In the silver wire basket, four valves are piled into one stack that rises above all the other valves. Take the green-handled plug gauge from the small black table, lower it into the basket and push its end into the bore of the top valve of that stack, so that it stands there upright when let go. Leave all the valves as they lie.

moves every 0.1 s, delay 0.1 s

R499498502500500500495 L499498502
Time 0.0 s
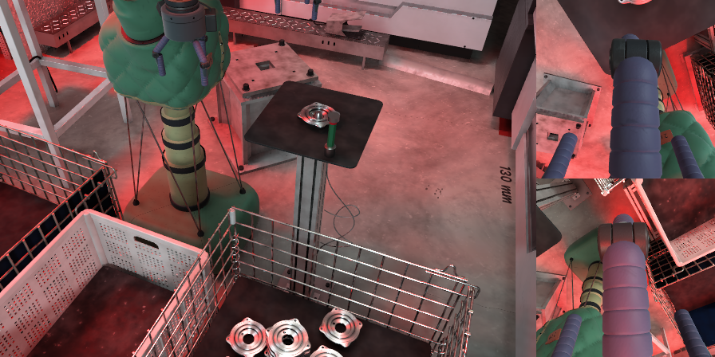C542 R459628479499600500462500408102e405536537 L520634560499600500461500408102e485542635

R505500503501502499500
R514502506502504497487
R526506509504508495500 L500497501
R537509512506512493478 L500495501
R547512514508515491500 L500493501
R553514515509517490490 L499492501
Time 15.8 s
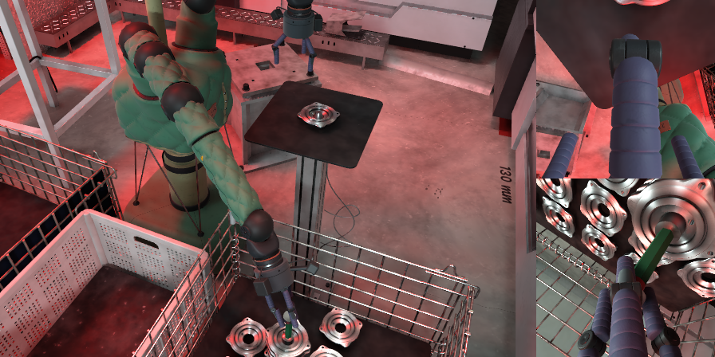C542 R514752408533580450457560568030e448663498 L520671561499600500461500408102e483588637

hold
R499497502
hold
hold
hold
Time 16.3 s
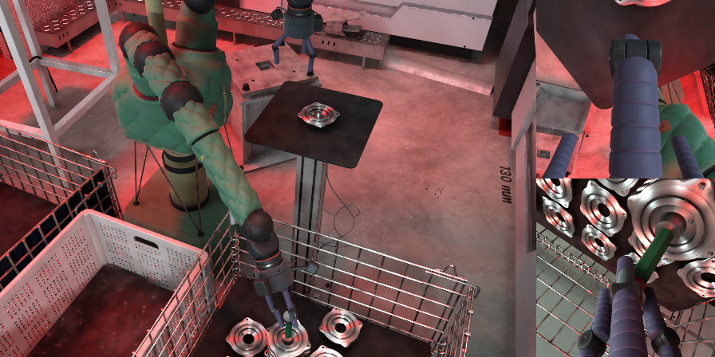C542 R514752408534580450457560568030e448663498 L520671561499600500461500408102e483588638

hold
hold
hold
hold
hold
R499497502500500500526
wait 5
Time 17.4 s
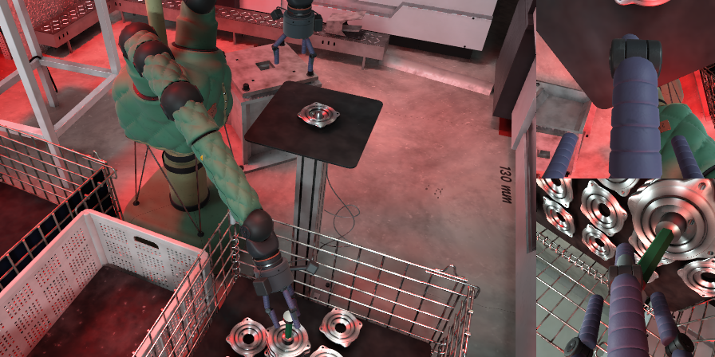C542 R513752408534580450457560568057e448662498 L520671561499600500461500408102e482588638

hold
R499497502
R499491504500500501500
R498479506
R496465508
R494452511
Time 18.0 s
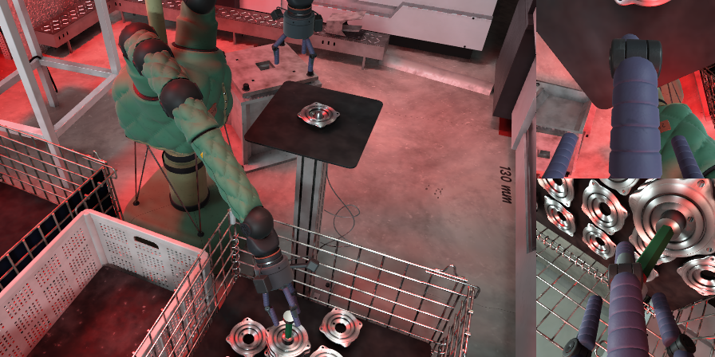C542 R513748409533580450457560568057e447658499 L520671561499600500461500408102e483588638

R492444513
R491440516
R490442517
R490447517
R491456514
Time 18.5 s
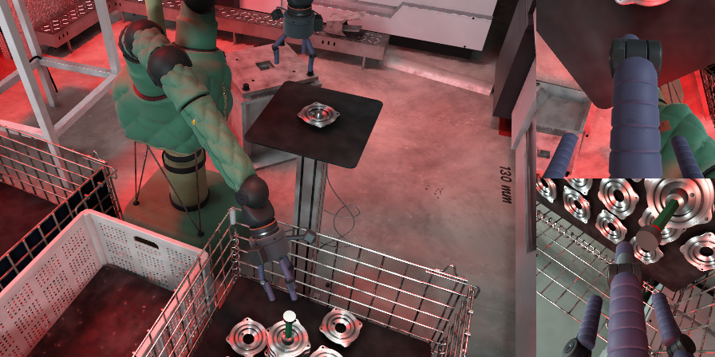C542 R510726414533580450457560567057e442636502 L520671561499600500461500408102e483588638

R493467511501500500500
R495478508
R498487505
hold
hold
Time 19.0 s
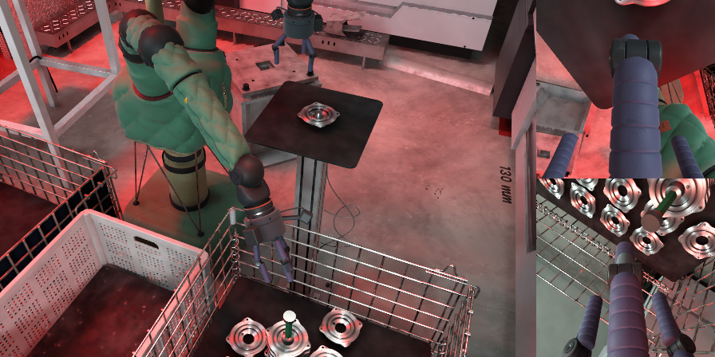C542 R508718416533580451457559568057e439629504 L520671561499600500461500408102e483588638

hold
hold
R499498502
hold
hold
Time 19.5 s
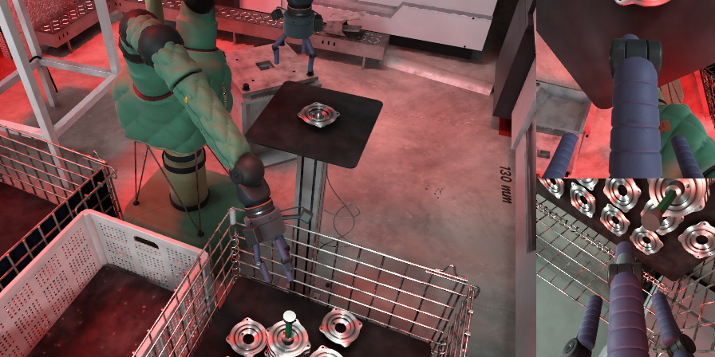C542 R508718417533581451457559568057e439629504 L520671561499600500461500408102e483588638

hold
hold
hold
hold
hold
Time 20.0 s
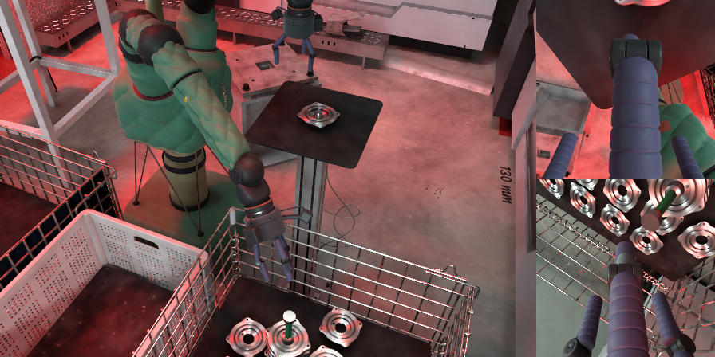C542 R508718417533581451457559568057e439629504 L520671561499600500461500408102e483588638

done
